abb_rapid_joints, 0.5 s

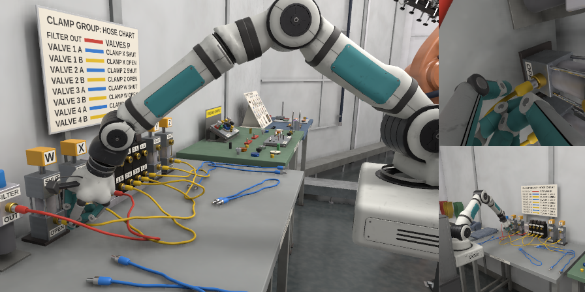R joints -26 47 80 -19 25 103, 754 299 56, 49 8 -87, 44 -88 16, 22, tips 0 -14 145, -20 6 93, 15 21 146, -9 14 147, 12 4 125. Torso joints 670. Base. Camera 159 806 393, 40 -89 -22, -91 -41 1
MoveAbsJ [-25.9,47.2,80.0,-19.2,24.9,102.7], vmax, fine, tool0;
g_MoveTo 22.0;
Set_thumb [0.0,-14.2,145.0];
Set_index [-20.0,6.2,93.3];
Set_middle [15.2,21.3,146.4];
Set_ring [-9.3,13.7,147.1];
Set_little [11.8,3.8,124.5];
Set_torso [670.4];
Set_base [0.0,0.0,0.0];

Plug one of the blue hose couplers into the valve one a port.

MoveAbsJ [-25.9,46.6,80.1,-19.0,25.3,102.5], vmax, fine, tool0;
g_MoveTo 22.8;
Set_thumb [0.0,-16.6,147.5];
Set_index [-20.0,6.2,93.4];
Set_middle [15.2,21.4,146.4];
Set_ring [-9.1,13.6,147.1];
Set_little [12.3,3.8,124.0];
Set_base [0.1,-0.1,0.0];
